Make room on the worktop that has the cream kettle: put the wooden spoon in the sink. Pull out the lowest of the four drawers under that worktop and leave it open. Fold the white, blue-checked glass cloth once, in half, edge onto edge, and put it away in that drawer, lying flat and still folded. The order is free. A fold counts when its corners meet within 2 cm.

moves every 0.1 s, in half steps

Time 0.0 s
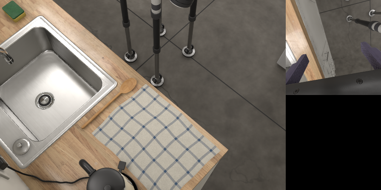C565 R444772498500600500571500571110e522735456

R500500500500500500460
R511502483500490500460
R528506455500476500460
R545510428500462500500
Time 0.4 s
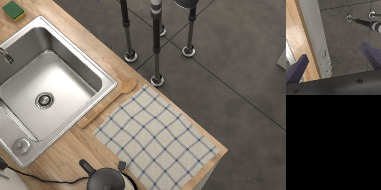C565 R448772492500600500562500578106e526735455

R554512412500452500500
R558512405500446500460
R560512403500444500460
R560512403500444498460
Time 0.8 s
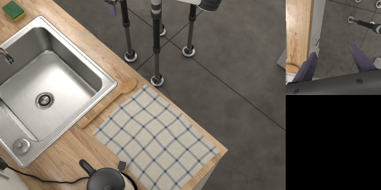C565 R460775472499600500528500596062e544736452

R560514401500444498460e574510499
R558514403500446500460e570512501
R560514403498446500460e566506505
R560512403498448500500e560504507
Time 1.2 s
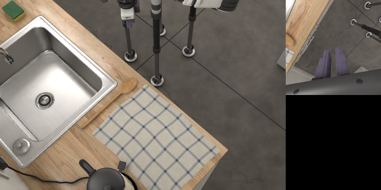C565 R472778452500600500489500599004e559737452

R558512403498448500500e554506508
R558514401498450502500
R558514403498452502500
R560514403496452502500
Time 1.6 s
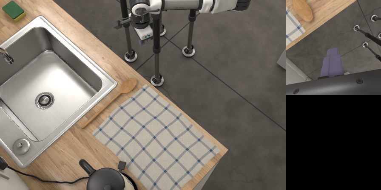C565 R484781431498600499454500589000e570739454

R560512403496452502500
R560512403494454502500
R558512401494454502500
R558512403494454504500
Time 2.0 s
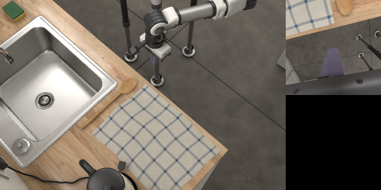C565 R496783411497600495427501568000e576740456

R560512403494454504500
R560514401494454504500
R560514401492456502500
R556522404492458502500
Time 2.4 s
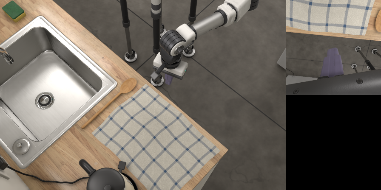C565 R509786390497599490409501541000e578742456

R552530406494460504500
R540546414496466504500
R529562427496474502500
R514574445496486500500
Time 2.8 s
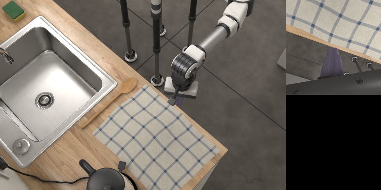C565 R517797374497599488402500520000e574747453

R502580458496494500500
R495572470498498500500
R495554482
R496530490
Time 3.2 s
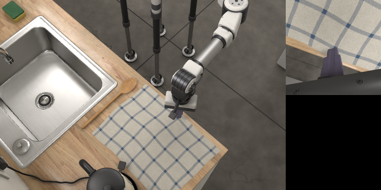C565 R517810368498599487402500518000e570754451

hold
hold
hold
R500500500
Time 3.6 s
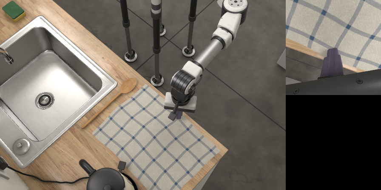C565 R516811368497599486402500518000e569755450

R496504498
R492506498
R490508496
R492506496
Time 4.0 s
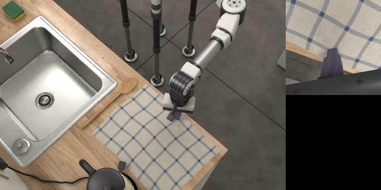C565 R515812367497599486402500518000e568756450

R492508496
R492508496
R490508496
R492506496
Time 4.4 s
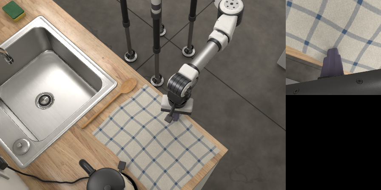C565 R513813366497599487402500518000e566757450

R492508496
R494510496
R496512498
R500510500
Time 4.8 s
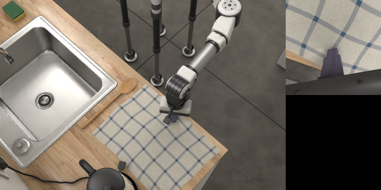C565 R512815366497599487402500518000e564758449

R502510500
R502510500
R500512500
R500500500
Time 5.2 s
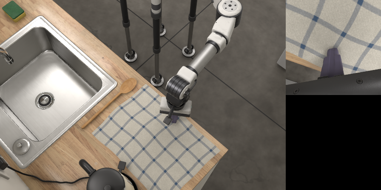C565 R512817366497599486402500518000e565759449

hold
hold
hold
hold
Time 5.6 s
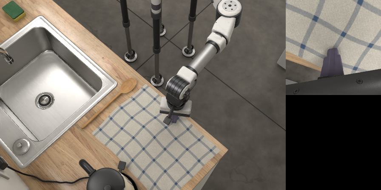C565 R512817366497599486402500518000e564759449

hold
hold
hold
R500502500
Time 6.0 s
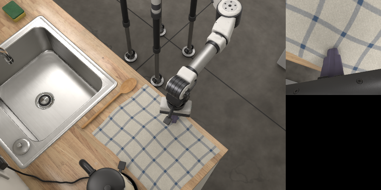C565 R512817366497599486402500518000e564759449

R504504506
R513506513
R519506517
R521504519
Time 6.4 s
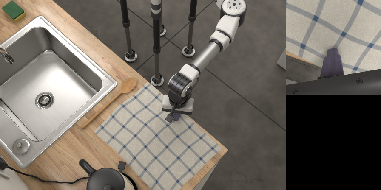C565 R515817369497599486402500518000e568758450

R519504519
R519504519
R515504513
hold
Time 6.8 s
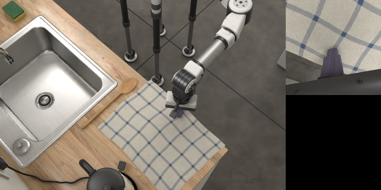C565 R518817372497599486402500518000e574758452

R502504502
hold
R500500500
R498478500
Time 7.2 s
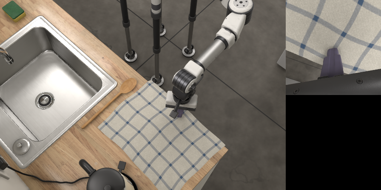C565 R518816372497599486402500518000e575758452

R492450502500502500530
R466440509502510498500
R429454519504520498500
R401476526506526498500
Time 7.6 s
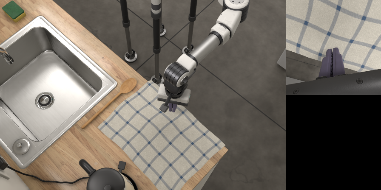C565 R508806374497599488404500527009e570753451

R393488529506528496500
R391494531506530496500
R391496531508532496500
R391496529508530498500
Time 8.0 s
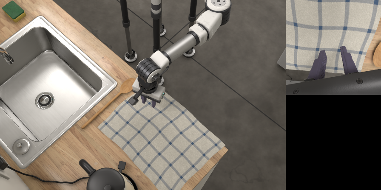C565 R485805381498600494412501548030e553752448

R391496529506530498500
R391498531506530498500
R393500531506530496500
R405508530506524498500
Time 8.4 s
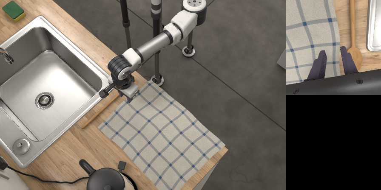C565 R463804387500600499424501565030e532753449

R423518529504518498500
R449526524
R469528519500504500500
R486520511
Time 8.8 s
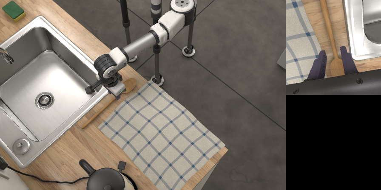C565 R453810392500600500428500570030e521755451

hold
hold
R500512500
R500524500
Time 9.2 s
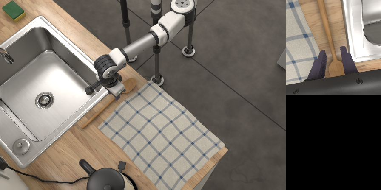C565 R453811392500600500428500570030e522756451

R500528500
R500524500
R500518500
R500514500
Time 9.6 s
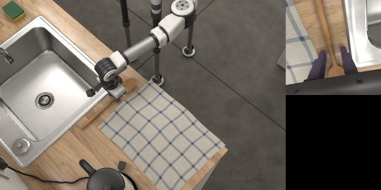C565 R453816392500600500428500570030e522759451

R500508498
hold
R500502500
R500500500500500500470
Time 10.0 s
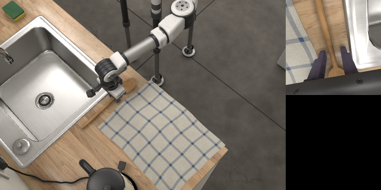C565 R453817392500600500428500570030e522759451

R500500500
hold
hold
hold
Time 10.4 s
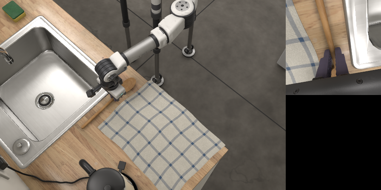C565 R453817392500600500428500570010e522759451

hold
hold
hold
R502474500500506500500
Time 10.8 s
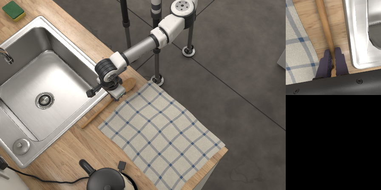C565 R453817392500600500429500570010e522759451

R502452502500514500500
R504456504500540500500
R506480508500566500500
R508496508500580500500
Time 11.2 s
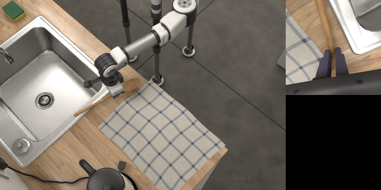C565 R454810393500600500456500590010e523756451

R506498508500584500500
R506500508500584500500
R506500508502584500500
R506500508502586500500
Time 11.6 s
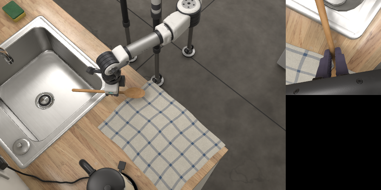C565 R455810395500600500516500599010e527756450

R504500506500586500500
R502500504500584500500
R502500502500584500500
R500500502500584500500
